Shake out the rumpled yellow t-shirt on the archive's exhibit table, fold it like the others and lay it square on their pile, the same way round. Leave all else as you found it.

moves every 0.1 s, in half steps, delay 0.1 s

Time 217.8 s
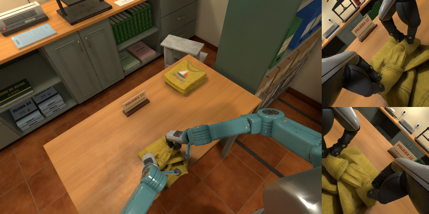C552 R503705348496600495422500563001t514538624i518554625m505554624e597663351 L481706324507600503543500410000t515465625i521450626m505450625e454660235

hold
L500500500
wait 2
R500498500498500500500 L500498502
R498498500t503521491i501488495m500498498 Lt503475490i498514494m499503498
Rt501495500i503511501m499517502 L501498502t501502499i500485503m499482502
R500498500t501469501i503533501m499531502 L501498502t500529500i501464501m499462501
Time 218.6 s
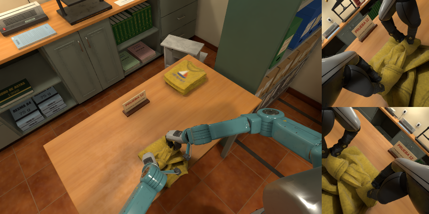C552 R503705347496600494422500563002t514539624i519556625m505557625e596663351 L481706325507600503543499410001t514463625i519447626m504447626e454660236

R500496500t501463501i501532501m499535501 L500494502t501536500i503461499m500466500
R500492500498500500500t500466499i500526499m500524499 L500492502t500534499
R498488500t500484498i500513498m500512498 L500490502t500516498i500486497m500488498
R498486500t500494499 L501488502t500505499i500495499
R498486500t500499500 L501484502
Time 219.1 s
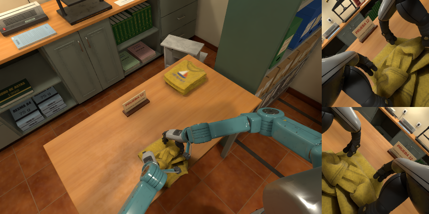C552 R503703347496600494422501563075t515501624i521591625m504592625e596662352 L481704325507600503543499410075t515499624i521408625m504409625e453659237

R498484500i500501500 L500482502
R499486498 L499484504
R499490498 L499488504500498500500
R500494500
hold
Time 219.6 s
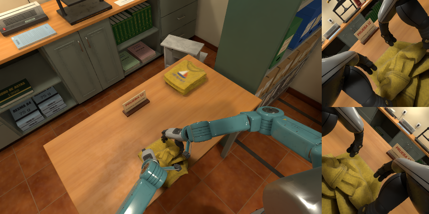C552 R503700347496600494422501563076t515501624i521592625m504592625e595661352 L481701326507600503544499410077t515499624i521407625m504407625e453658238

hold
hold
R500502498t500495500i500505500m500505500 L502504499t500505500i500496500m500495500
R503506497502500500500t500490500i500507501m500511501 L505506497t500510500i500493501m500490500
R506510491t500488499i500512499m500513500 L511512496500500502500t500512499i500488499m500487500
R512514486502500499500t500491499 L514516495500498502500
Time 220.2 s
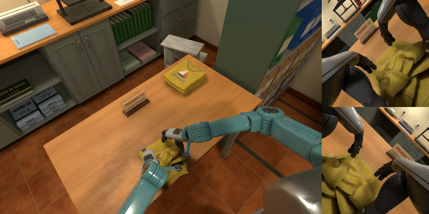C552 R503701346496600495422500563094t515492624i521601626m504602626e596661352 L482702325506600503544500410094t515508624i521399626m504398625e454658238

R514516485502500499500 L514520491500498502500t500504499
R514516485502500499500 L513520487500498502500
R512514484i500501500 L514522485
R512514484 L514520485
R514514485 L514516485
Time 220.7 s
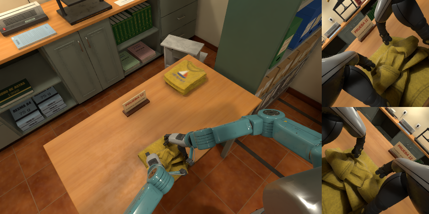C552 R507704342496600496422500563096t515488623i521606624m504606625e598664351 L486707322505600503545500411096t515512623i521395624m504394625e455662237

R516510483 L514512483
R516506483502500500500 L514508483501500502500
R515504481 L517506481e499502494
R515504481503500503500 L517504481501500502500
R515502481 L514500483501500502500
